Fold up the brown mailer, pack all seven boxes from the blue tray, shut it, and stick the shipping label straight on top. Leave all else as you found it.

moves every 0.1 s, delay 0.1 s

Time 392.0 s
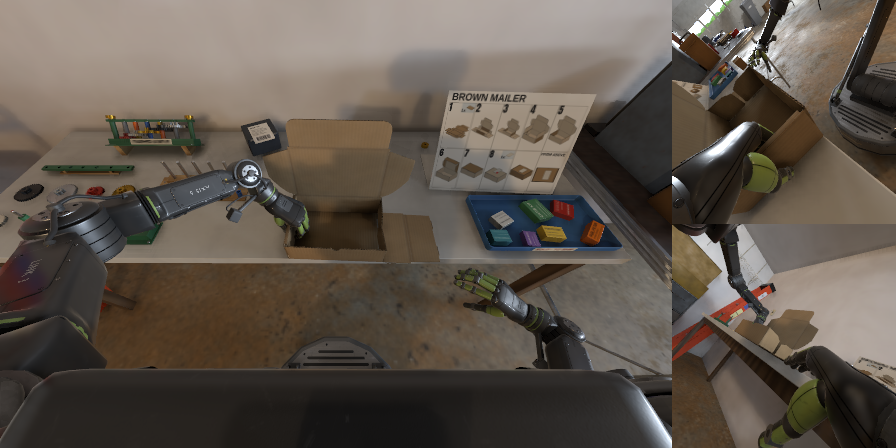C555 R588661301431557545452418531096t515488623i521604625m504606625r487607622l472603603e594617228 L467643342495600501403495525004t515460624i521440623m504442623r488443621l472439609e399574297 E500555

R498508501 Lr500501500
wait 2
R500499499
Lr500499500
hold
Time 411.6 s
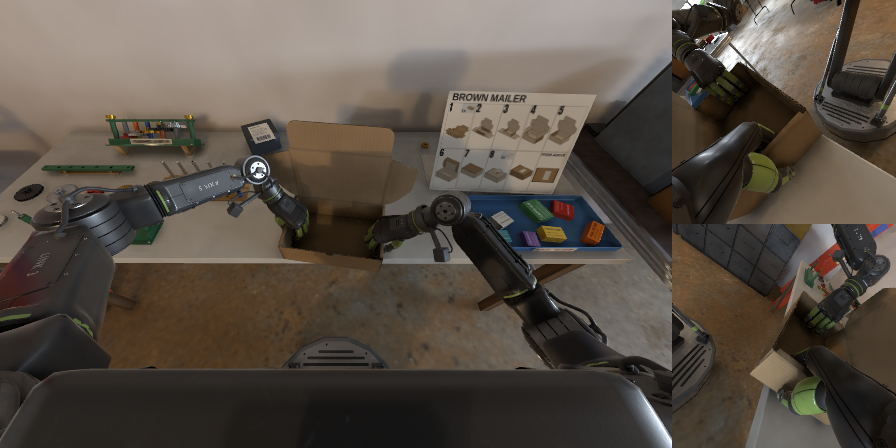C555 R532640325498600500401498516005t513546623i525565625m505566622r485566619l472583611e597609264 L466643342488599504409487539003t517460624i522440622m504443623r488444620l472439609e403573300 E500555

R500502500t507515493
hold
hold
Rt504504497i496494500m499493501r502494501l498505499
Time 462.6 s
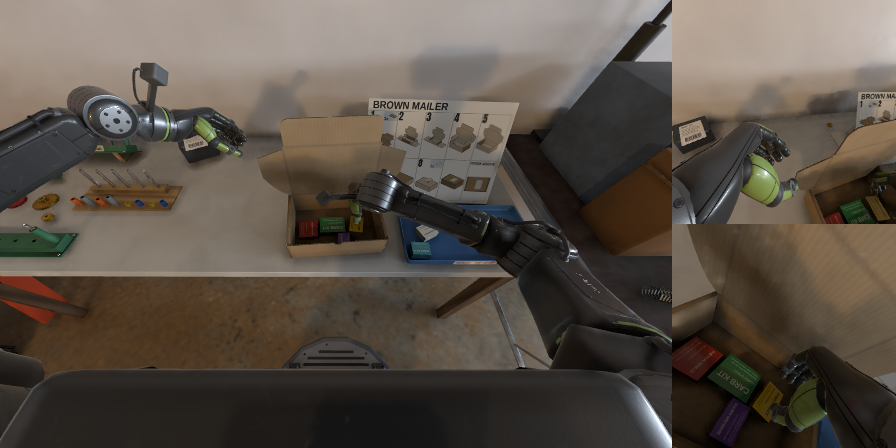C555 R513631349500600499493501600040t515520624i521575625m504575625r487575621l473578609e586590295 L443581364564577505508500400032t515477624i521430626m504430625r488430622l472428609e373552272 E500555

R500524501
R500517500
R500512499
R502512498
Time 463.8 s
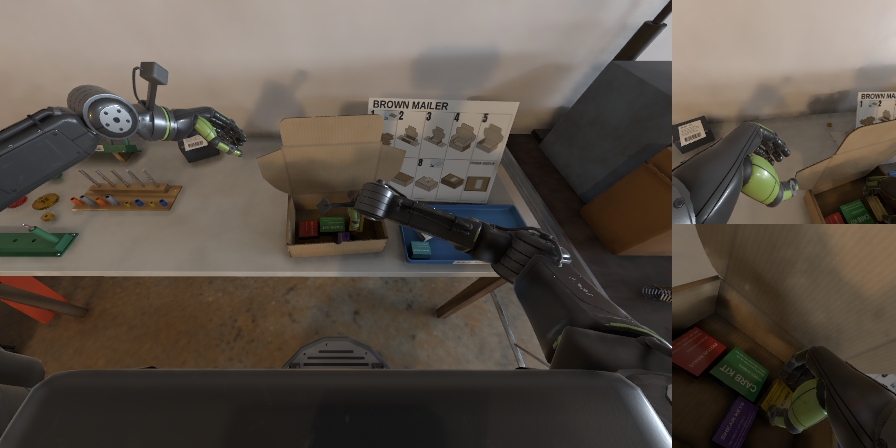C555 R513632350500600499493501600042t518519624i521576625m504575625r487576621l473578609e586591295 L443582364564577505508500400032t515477624i521430626m504430625r488430622l472428609e373552272 E500555

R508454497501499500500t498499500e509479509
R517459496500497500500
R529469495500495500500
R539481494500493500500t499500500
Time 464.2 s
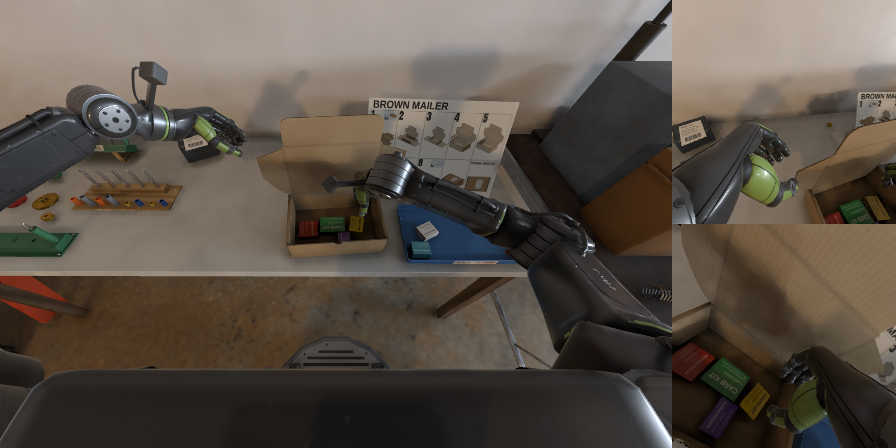C555 R520615348500600500489500599042t516518624i521576625m504575625r487576621l473578609e593583296 L443581364564577505508500400032t515477624i521430626m504430625r488430622l472428609e374552272 E500555

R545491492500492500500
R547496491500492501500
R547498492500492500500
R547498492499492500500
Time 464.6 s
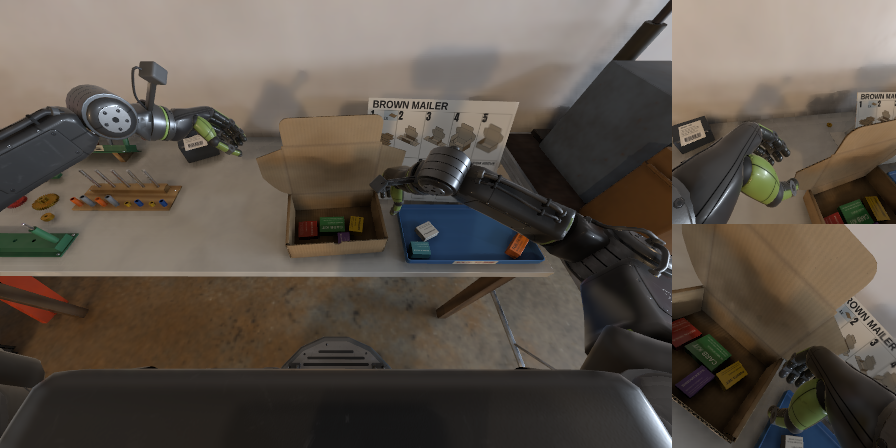C555 R539612345500600500477500597042t515518624i521576625m504575625r487576621l473578609e611578283 L443581364564577505508500400032t515477624i521430626m504430625r488430622l472428609e373552272 E500555

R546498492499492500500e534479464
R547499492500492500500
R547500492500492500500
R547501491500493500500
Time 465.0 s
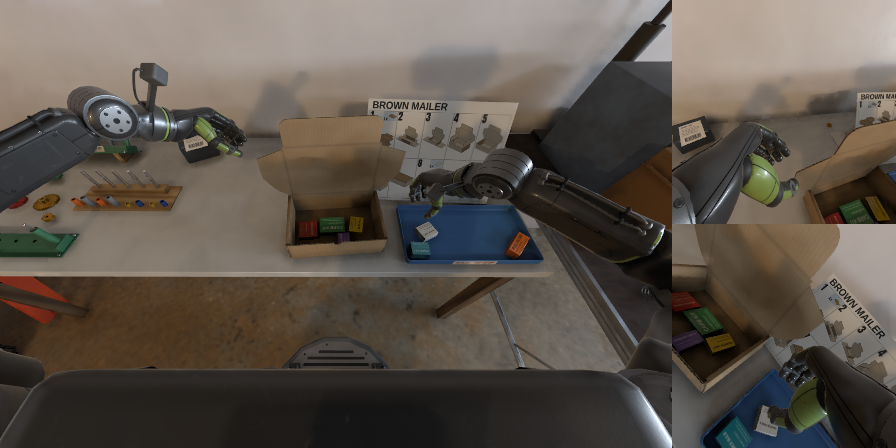C555 R559613342500600500465500594042t515518624i521576625m504575625r487576621l473578609e624569267 L443582364564577505508500400032t515477624i521430626m504430625r488430622l472428609e373552272 E500555

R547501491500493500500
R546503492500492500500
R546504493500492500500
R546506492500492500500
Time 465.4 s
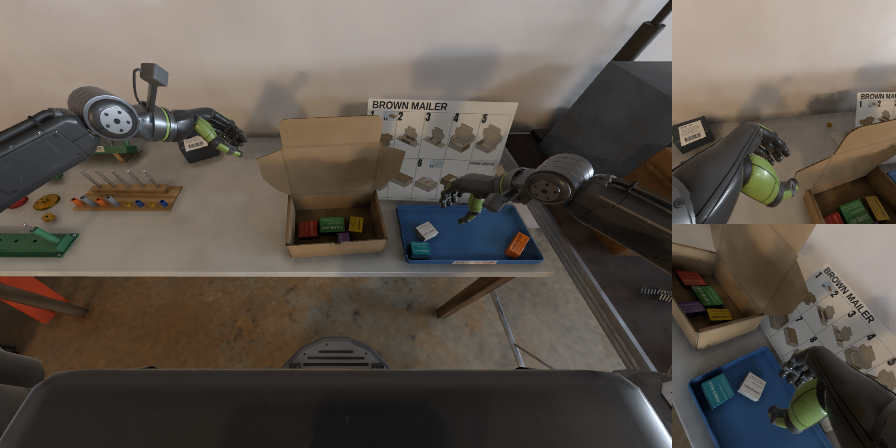C555 R580614339500600500454500589042t515518624i521576625m504575625r487576621l473578609e630560253 L443582364564577505508500400032t515477624i521430626m504430625r488430622l472428609e373552272 E500555

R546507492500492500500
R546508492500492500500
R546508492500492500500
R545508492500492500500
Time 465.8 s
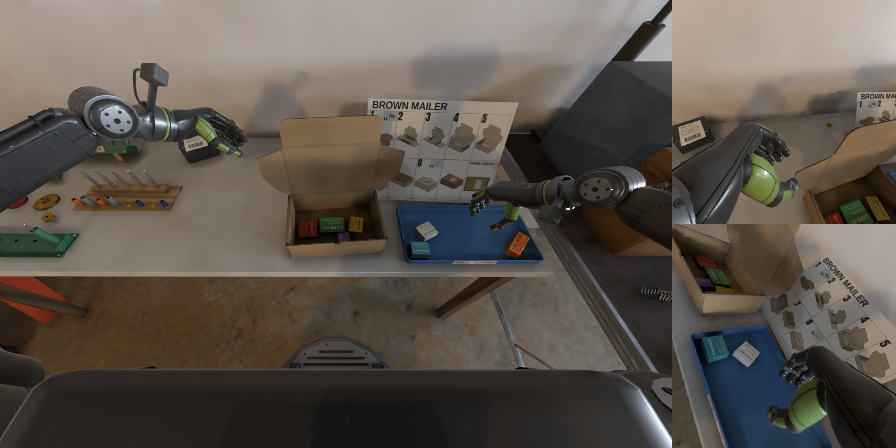C555 R600618335500600500444500583042t515518624i521576625m504575625r487576621l473578609e632555245 L443582364564577505508500400032t515477624i521430626m504430625r488430622l472428609e373552272 E500555

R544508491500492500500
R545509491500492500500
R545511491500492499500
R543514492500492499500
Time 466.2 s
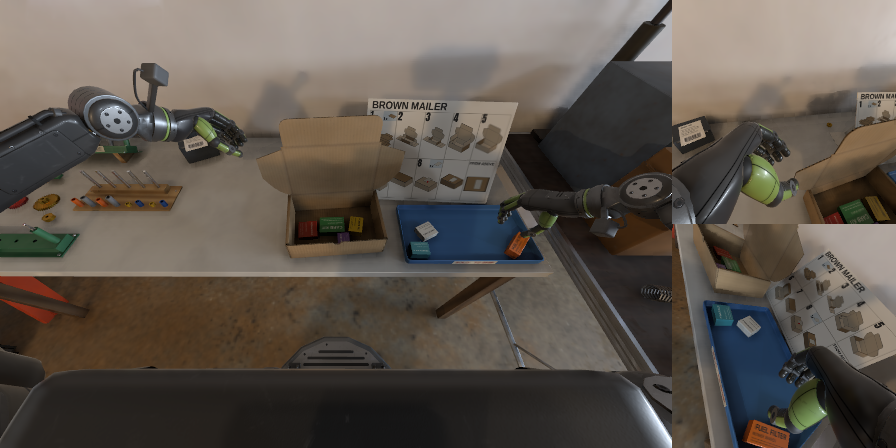C555 R620623332500600500435500576042t515518624i521576625m504575625r487576621l473578609e632554244 L443582364564577505508500400032t515477624i521430626m504430625r488430622l472428609e373552272 E500555

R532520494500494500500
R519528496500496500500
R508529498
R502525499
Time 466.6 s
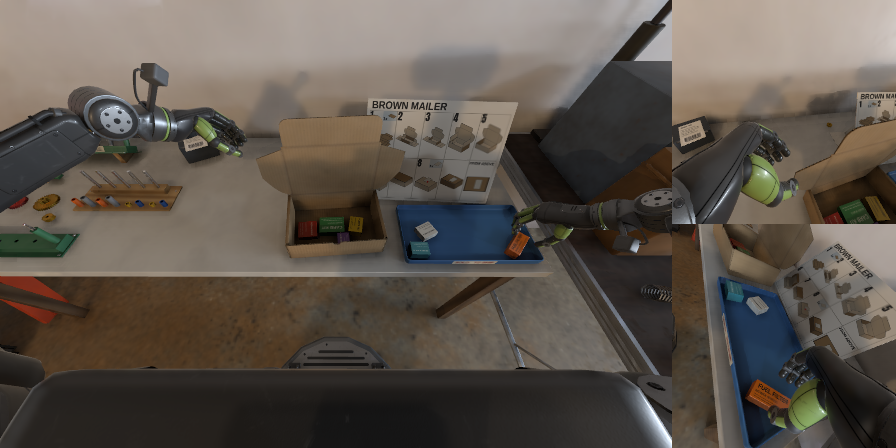C555 R630634330499600500430500571042t515518624i521576625m504575625r487576621l473578609e631560248 L443582364564577505508500400032t515477624i521430626m504430625r488430622l472428609e373552272 E500555

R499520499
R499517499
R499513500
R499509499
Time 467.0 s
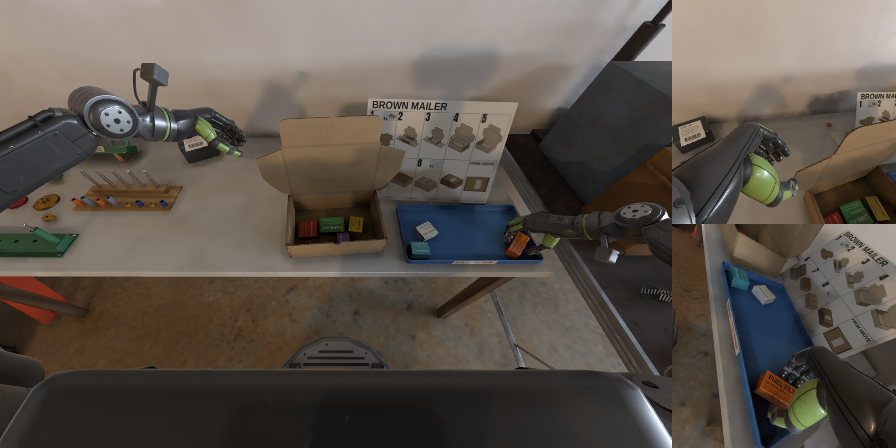C555 R630642330499600500430500572042t515518624i521576625m504575625r487576621l473578609e630565250 L443582364564577505508500400032t515477624i521430626m504430625r488430622l472428609e373552272 E500555

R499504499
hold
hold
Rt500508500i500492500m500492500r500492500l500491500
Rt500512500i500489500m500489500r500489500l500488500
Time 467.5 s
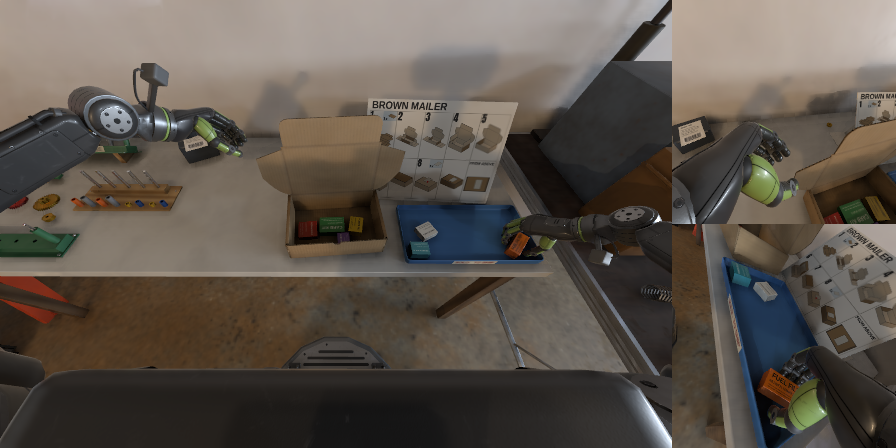C555 R630643330500600500430500572042t515518624i521575625m504575625r487575621l473577609e630565250 L443582364564577505508500400032t515477624i521430626m504430625r488430622l472428609e373552272 E500555

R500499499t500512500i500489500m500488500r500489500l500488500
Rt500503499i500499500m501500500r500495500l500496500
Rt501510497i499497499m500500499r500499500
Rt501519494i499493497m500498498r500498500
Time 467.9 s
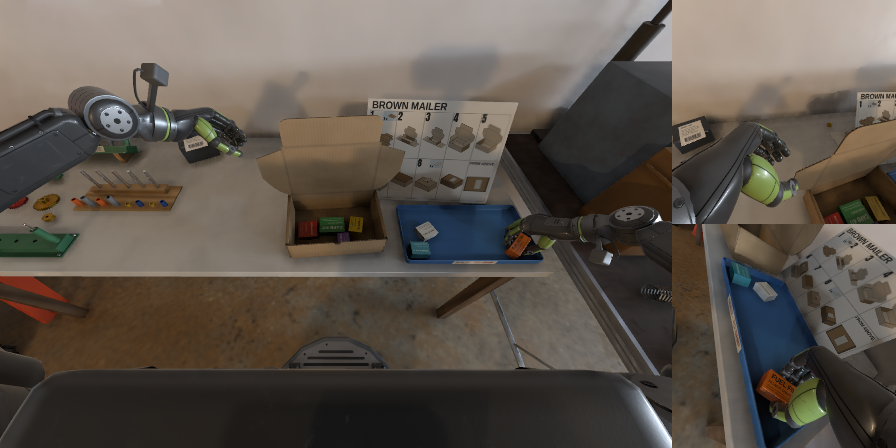C555 R630643330500600500430500572028t515525625i521567626m504567625r487565622l473565609e630565250 L443582364564577505508500400032t515477624i521430626m504430625r488430622l472428609e373552272 E500555

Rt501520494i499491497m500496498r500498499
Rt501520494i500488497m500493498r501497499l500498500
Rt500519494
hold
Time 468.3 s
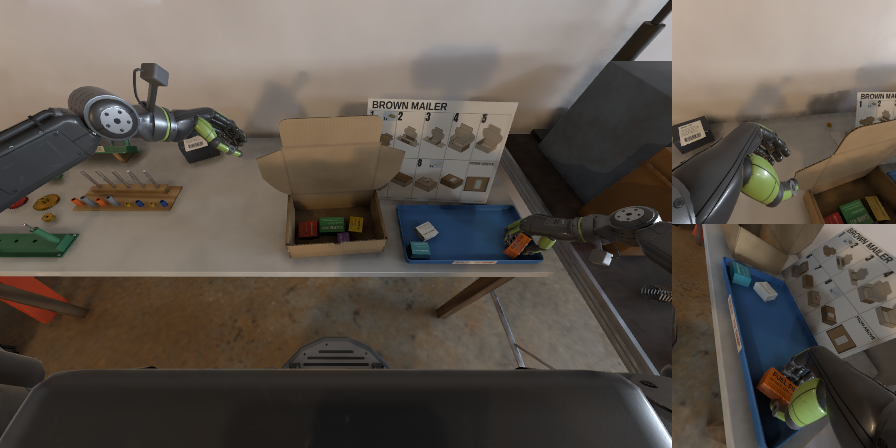C555 R630643330500600500430500572025t516527624i521567625m504567625r488566621l472565609e630565250 L443582364564577505508500400032t515477624i521430626m504430625r488430622l472428609e373552272 E500555

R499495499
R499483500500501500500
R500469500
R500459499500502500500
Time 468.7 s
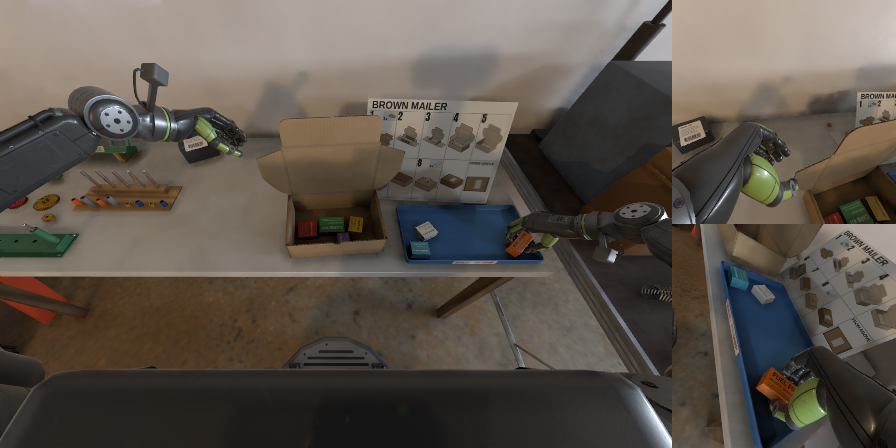C555 R630637330500600500431500572025t516527624i521567625m504566625r488565621l472564609e631562248 L443582364564577505508500400032t515477624i521430626m504430625r488430622l472428609e373552272 E500555

R498456499500503500500
R493456500500504500500
R485461500500505500500
R473471502500506500500
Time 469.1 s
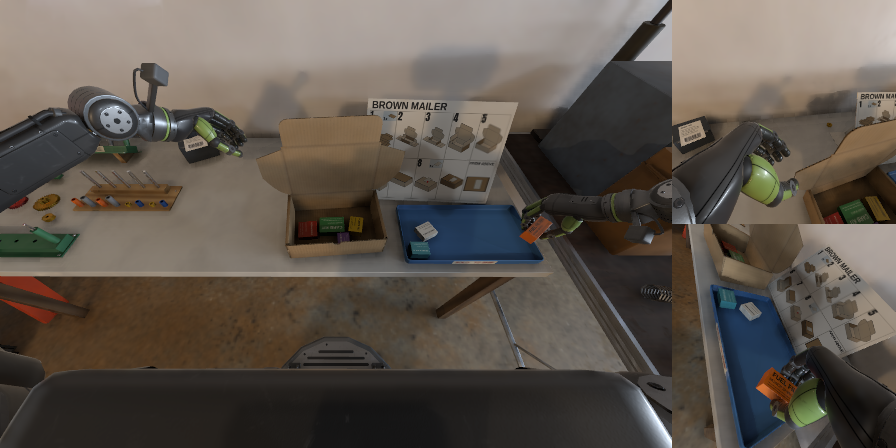C555 R627619331500600500435500576025t516527624i521567625m504566625r488565621l472564609e632553243 L443582364564577505508500400032t515477624i521430626m504430625r488430622l472428609e373552272 E500555

R462481504500506500500
R456488505500506500500
R455491504500506500500t499520494m501495498l501499500
R455493504500506501500
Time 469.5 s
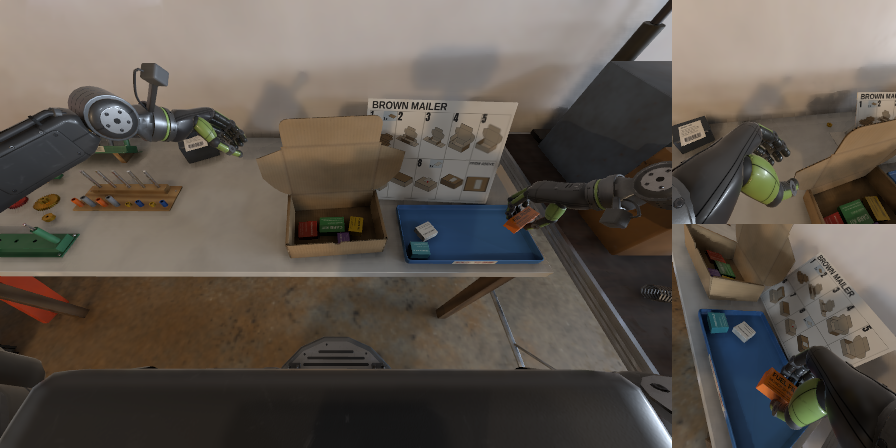C555 R609613333501600500442501582025t516527624i521567625m504566625r488565621l473564609e633551242 L443582364564577505508500400032t515477624i521430626m504430625r488430622l472428609e373552272 E500555

R455495505501506501500
R455497505501506501500
R455498504500507500500
R454498504500507500500e496514519
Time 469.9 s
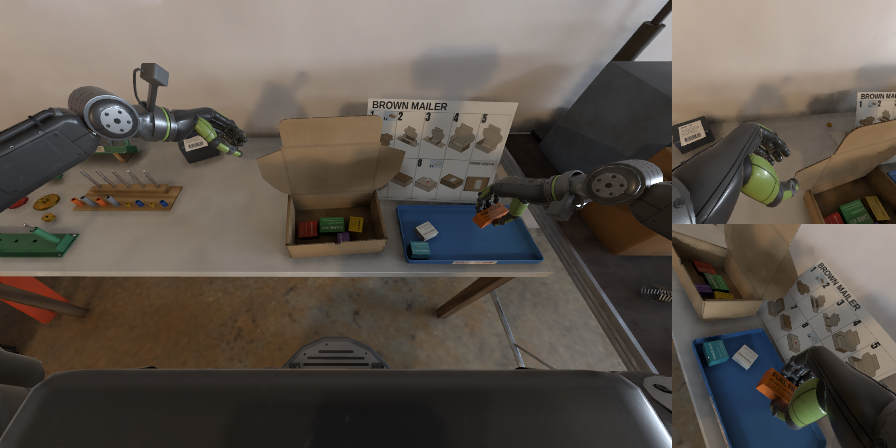C555 R589612335500600500450500587025t516527624i521567625m504566625r488565621l473564609e632556246 L443582364564577505508500400032t515477624i521430626m504430625r488430622l472428609e373552272 E500555

R455499505500506500500e495514523
R455499505500506500500e493517526
R454499504500506501500
R455498504500506501500t498519494l500499500
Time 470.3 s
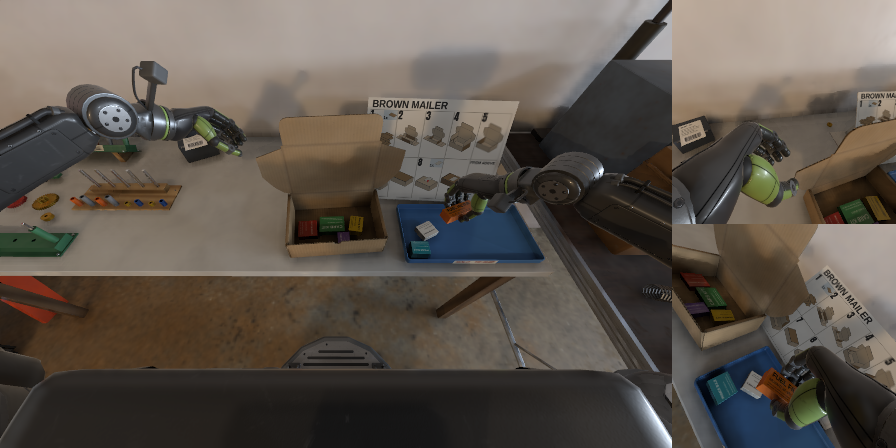C555 R570611338500600500459500591025t516527624i521567625m504566625r488565621l473564609e629562257 L443581364564577505508500400032t515477624i521430626m504430625r488430622l472428609e373552272 E500555

R455499504500506500500
R455499504500506500500
R455499504500506500500
R455499505500506500500
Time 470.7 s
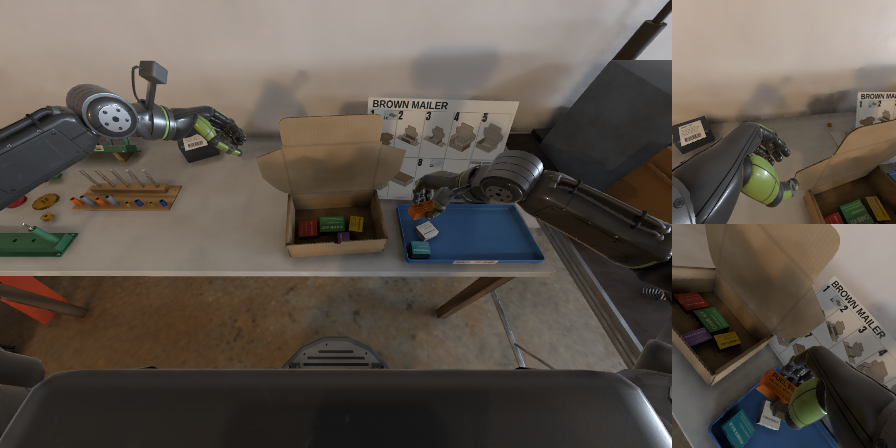C555 R550611340500600500467500594025t516527624i521567625m504566625r488565621l473564610e620572272 L443581364564577505508500400032t515477624i521430626m504430625r488430622l472428609e373552272 E500555

R455499505500506500500
R456498504501506500500
R456499504501506500500
R456500504500506500500
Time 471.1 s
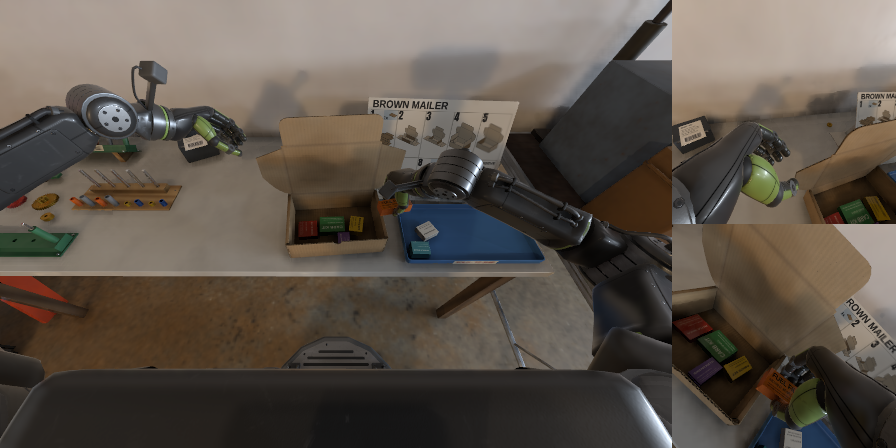C555 R531611342499600500476500597025t516527624i521567625m504566625r488565621l473564610e606580287 L443581364564577505508500400032t515477624i521430626m504430625r488430622l472428609e373552272 E500555

R456500504500506500500
R455501504500506500500e456506527
R456503503500506500500
R456504504501506500500
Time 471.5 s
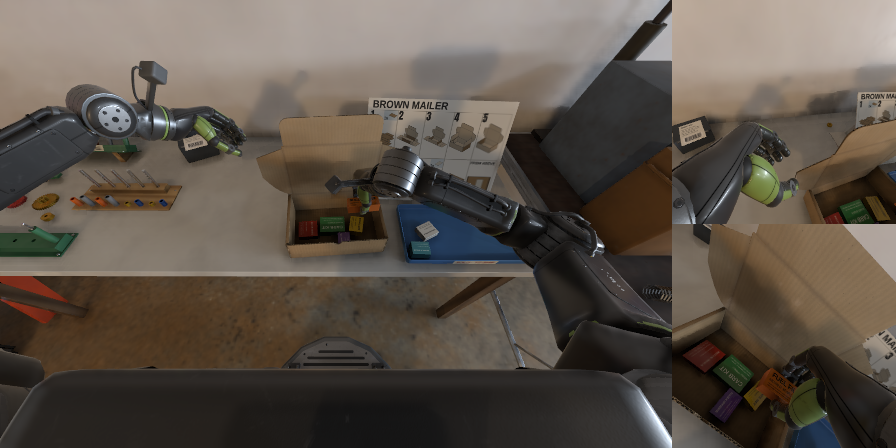C555 R511612344500600500485500599025t516527624i521567625m504566625r488565621l473564610e587584299 L443581364564577505508500400032t515477624i521430626m504430625r488430622l472428609e373552272 E500555

R458509504500505500500
R466518504500504500500
R477528504500503500500
R490534503
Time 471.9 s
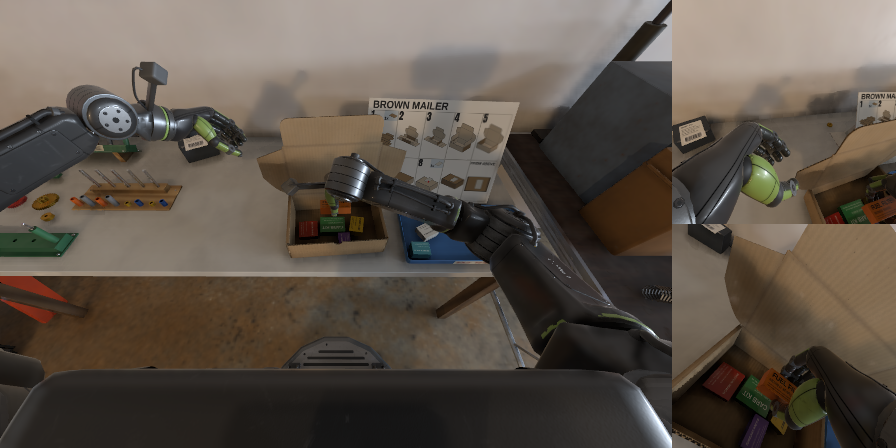C555 R496621347500600499492501600025t516527624i521567625m504566625r488565621l473564610e571588303 L443581364564577505508500400032t515477624i521430626m504430625r488430622l472428609e374552272 E500555

R499533502501501501500e499511493
R502528502
R501520501
R501514500
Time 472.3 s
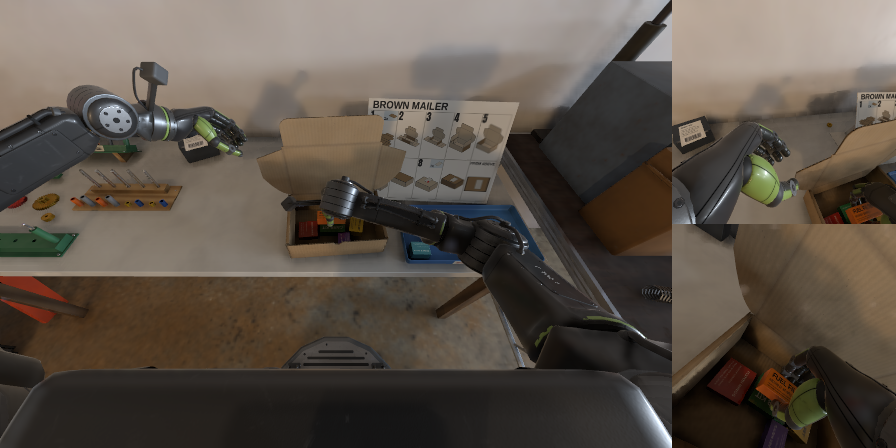C555 R495633348500600500493500600025t515527624i521567625m504566625r488565621l473564610e571593300 L443582364564577505508500400032t515477624i521430626m504430625r488430622l472428609e373552272 E500555

R501508500
R501504499
R501500499
hold
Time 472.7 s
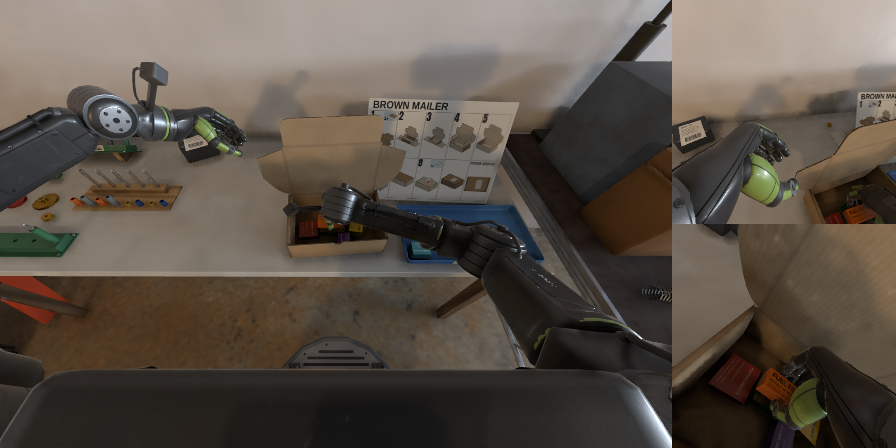C555 R495636348500600500493500600025t515527624i521567625m504566625r488565621l473564610e571594299 L443582364564577505508500400032t515477624i521430626m504430625r488430622l472428609e374552272 E500555

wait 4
R502499499
hold
hold
Rt498517495i500490497m500496499r500497499
Rt499508498i500496499m500498499r500499500
Rt500499500i500501500m500501500r500501500l500501500
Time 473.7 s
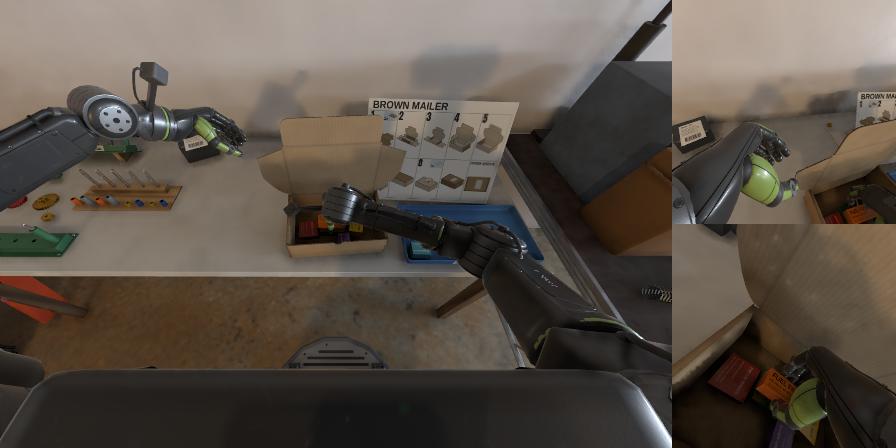C555 R495636348500600500493500600025t515527624i521567625m504566625r488565621l473564610e571594299 L443582364564577505508500400032t515477624i521430626m504430625r488430622l472428609e374552272 E500555

Rt500498500i500503500m500503500r500503500l500503500
Rt500496500i500505500m500505500r500505500l500504500
Rt500488500i500513500m500512500r500514500l500515500
Rt500488500m500511500r500511500l500515500
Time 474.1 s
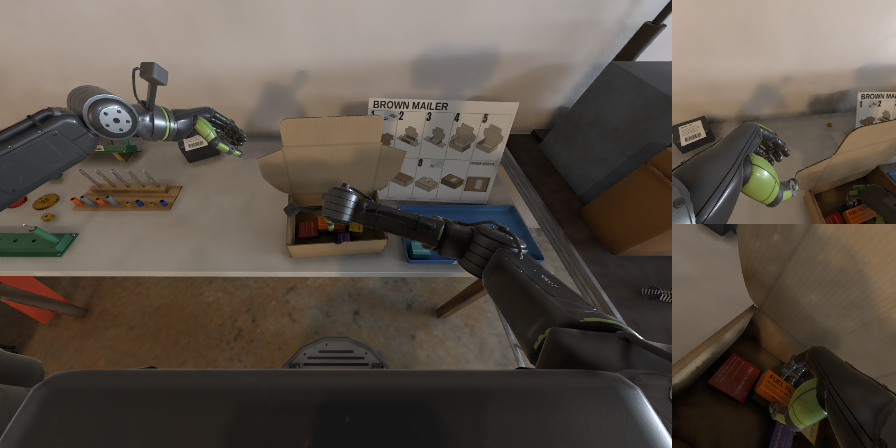C555 R495636348500600500493500600038t515520624i521574625m504573625r488573622l473571610e571594299 L443582364564577505508500400032t515477624i521430626m504430625r488430622l472428609e374552272 E500555

Rm500508500r500509500l500513499
hold
Rl500502500
hold
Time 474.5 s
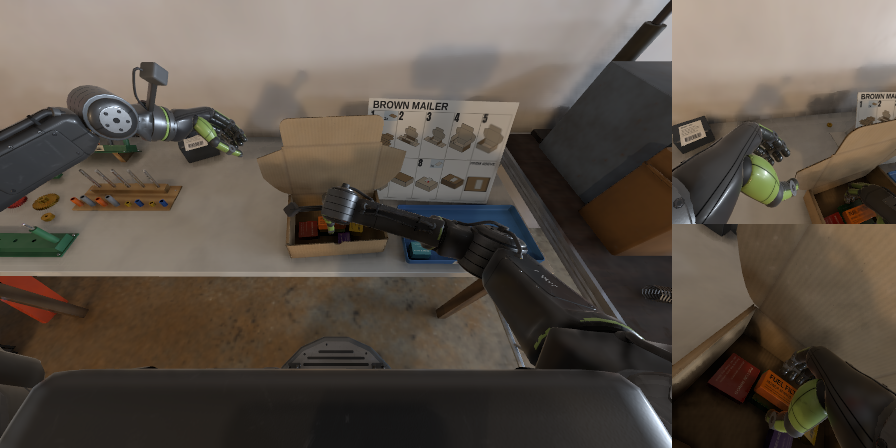C555 R495636348500600500493500600054t515512624i521581625m504581625r488581622l473584609e571594299 L443582364564577505508500400032t515477624i521430626m504430625r488430622l472428609e374552272 E500555

hold
R501498499
R501489500
R501477500
R501466499
R501460498e498482512
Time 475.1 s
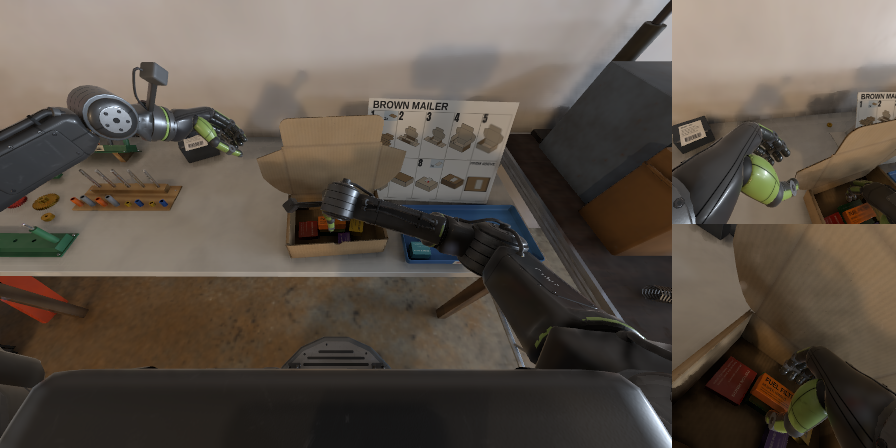C555 R496630348500600500493500600055t515512624i521581625m504581625r488582622l473584609e571591301 L443582364564577505508500400032t515477624i521430626m504430625r488430622l472428609e374552272 E500555

R509461498500499500500
R522466498500497500500
R533477497499495500500
R540488497499494500500
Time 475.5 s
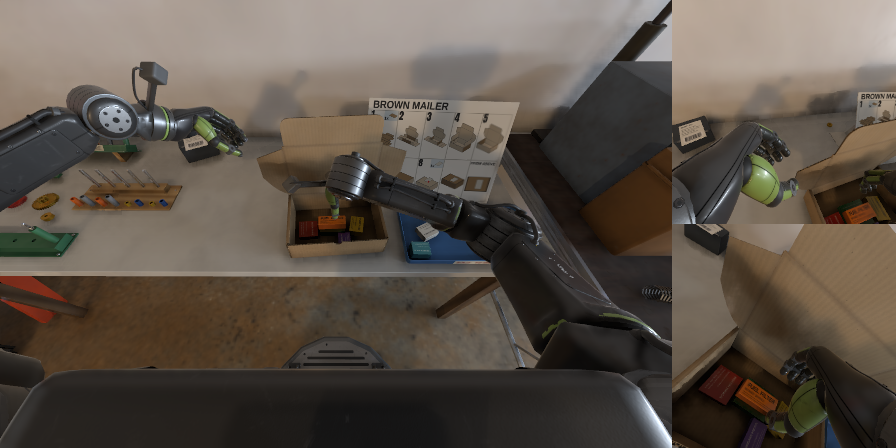C555 R502614348499600500490500599055t515512624i521581625m504581625r488582622l473584609e579584302 L443581364564577505508500400032t515477624i521430626m504430625r488430622l472428609e374552272 E500555

R544496497500493500500
R545499496500493500500
R544500496500493500500e542491477
R543500497500493500500
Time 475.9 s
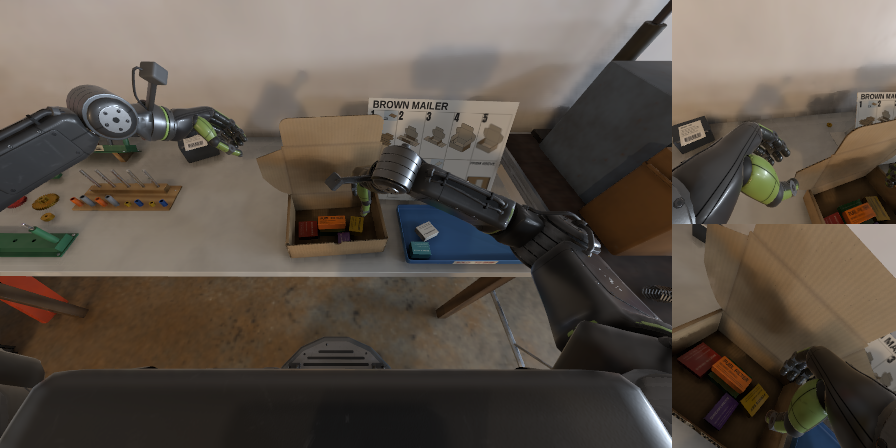C555 R520613346500600500480500598055t515512624i521581625m504581625r488582622l473584609e598582293 L443581364564577505508500400032t515477624i521430626m504430625r488430622l472428609e373552272 E500555

R544503497500493500500
R544506496500493500500
R544508497500494500500
R543512497500494500500
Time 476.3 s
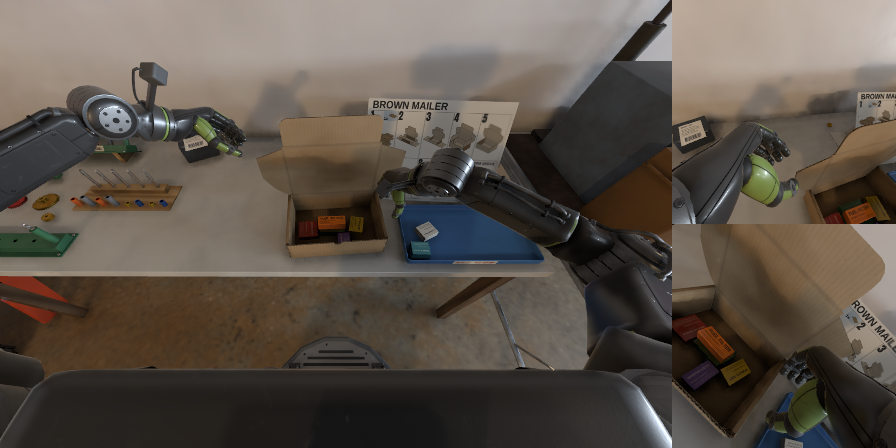C555 R539615345500600500469500595055t515512624i521581625m504581625r488582622l473584609e613578280 L443582364564577505508500400032t515477624i521430626m504430625r488430622l472428609e373552272 E500555

R542513497500494500500
R542513497500494500500
R540514496500494500500
R539518496500494500500
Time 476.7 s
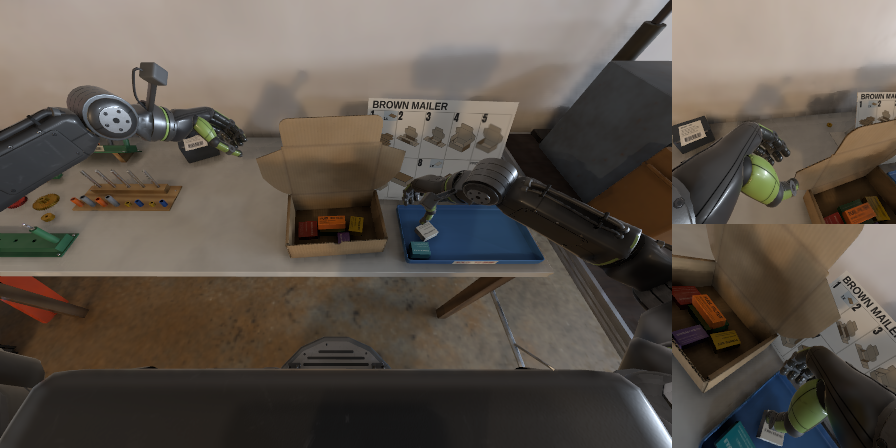C555 R557621344500600500460500592055t515512624i521581625m504581625r488582622l473584609e623573267 L443582364564577505508500400032t515477624i521430626m504430625r488430622l472428609e373552272 E500555

R528524497500496500500
R515530499500498500500
R505529500
R500523500
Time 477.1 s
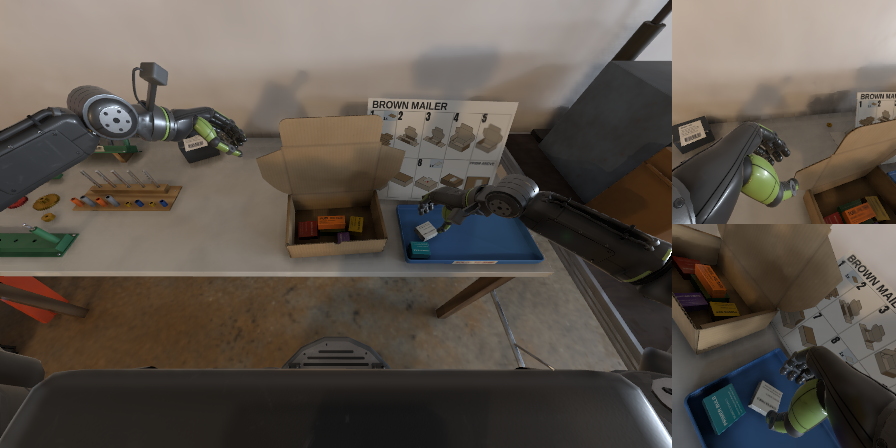C555 R567632344500600500456500590055t515512624i521581625m504581625r488582622l473584609e624574263 L443581364564577505508500400032t515477624i521430626m504430625r488430622l472428609e373552272 E500555

R499518499e498504502
R500516498
R501513499
R500510499
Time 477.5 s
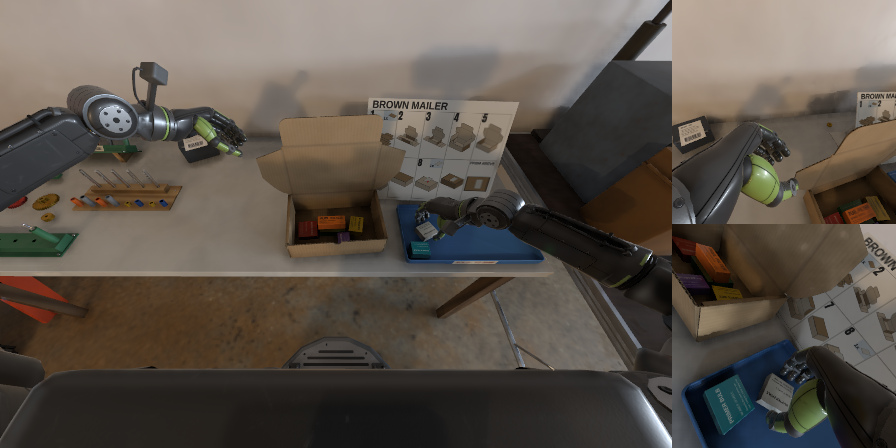C555 R567640343500600500456500590055t515512624i521581625m504581625r488582622l473584609e624576263 L443581364564577505508500400032t515477624i521430626m504430625r488430622l472428609e373552272 E500555

R500505499
R500501499
hold
hold
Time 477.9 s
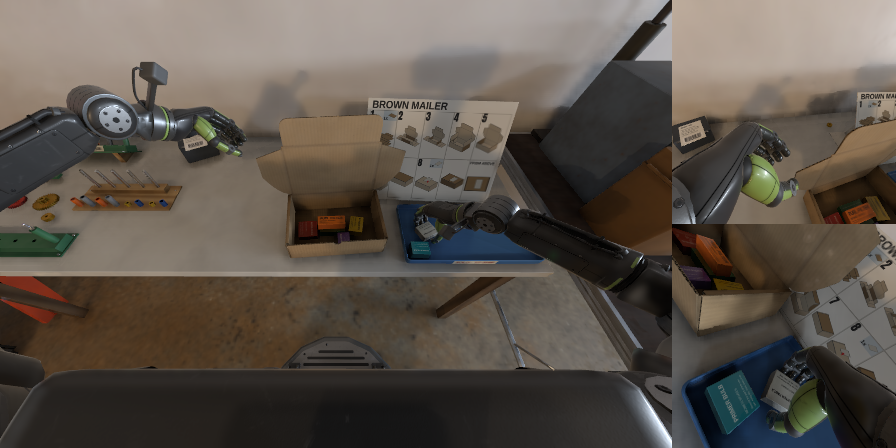C555 R567643343500600500456500590055t515512624i521581625m504581625r488582622l473584609e623576263 L443581364564577505508500400032t515477624i521430626m504430625r488430622l472428609e373552272 E500555

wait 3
R499499500
hold
hold
Rt500503500i500498500m500498500r500498500l500499500
Rt500513500i500488500m500488500r500488500l500489500
hold
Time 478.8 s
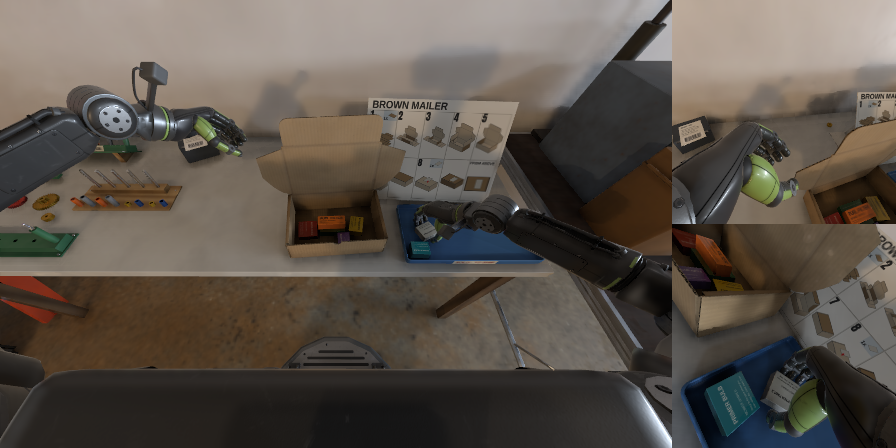C555 R567643344500600500456500590046t515516624i521577625m504577625r488578622l473580610e623576263 L443581364564577505508500400032t515477624i521430626m504430625r488430622l472428609e373552272 E500555

Rt500504500i499499500m499500500r500495500l500494500
Rt500511498i499498499m500502499r500499500
Rt501520496i499494499m500499499r500499499
Rt500521495i500490498m500496499r500496499
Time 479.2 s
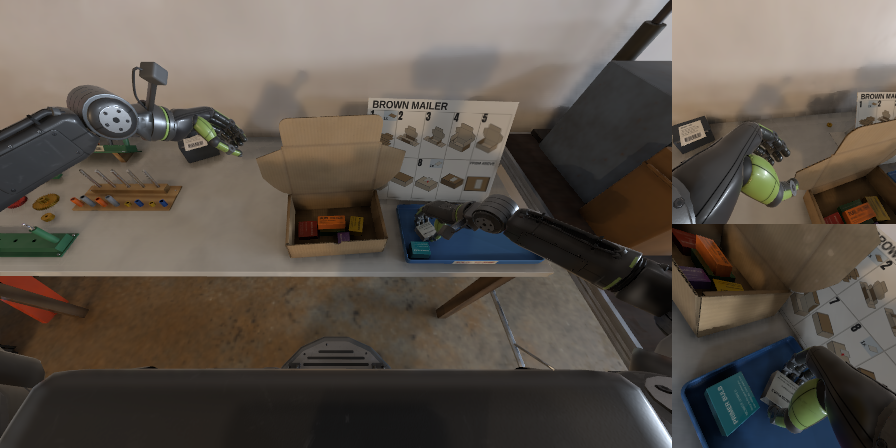C555 R567643344500600500456500590041t516520624i521576625m504576625r487574622l473574610e623576263 L443581364564577505508500400032t515477624i521430626m504430625r488430622l472428609e373552272 E500555

Rt500521495i500487498m500493499r500496499l500498500
Ri500486497
R500499499
hold
R500490499t499521495
R500477499
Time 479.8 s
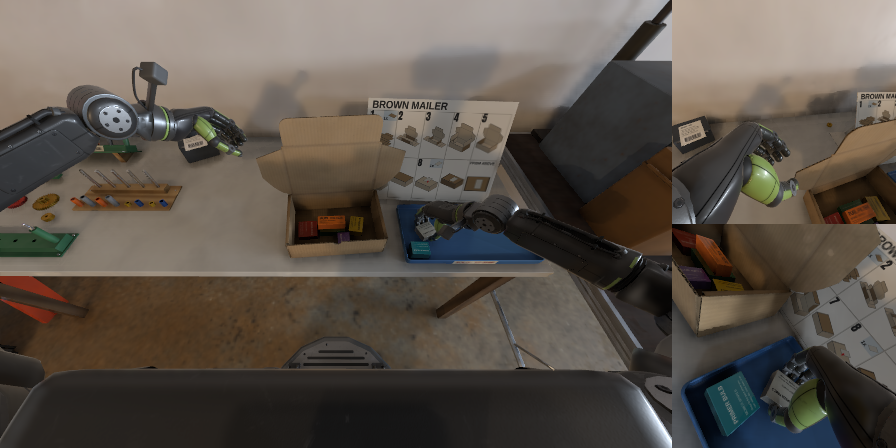C555 R567642343500600500456500590039t516521624i521575625m504575625r487574622l473572610e623576263 L443581364564577505508500400032t515477624i521430626m504430625r488430622l472428609e373552272 E500555

R500464499500501500500
R499458499500502500500
R497455499500502500500
R495457499500502500500
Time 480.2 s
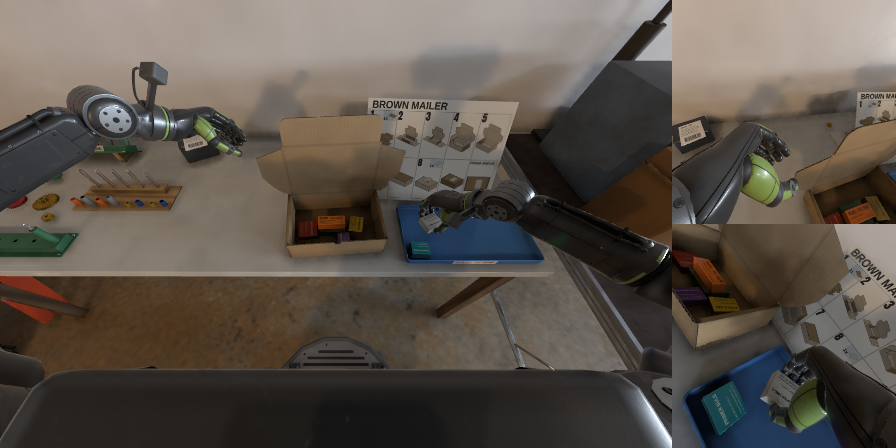C555 R567627343500600500458500591039t516520624i521575625m504575625r487574622l473572610e625570263 L443581364564577505508500400032t515477624i521430626m504430625r488430622l472428609e373552272 E500555

R484464500500503500500
R470474500499504500500
R460483500499504500500
R457490501500505500500
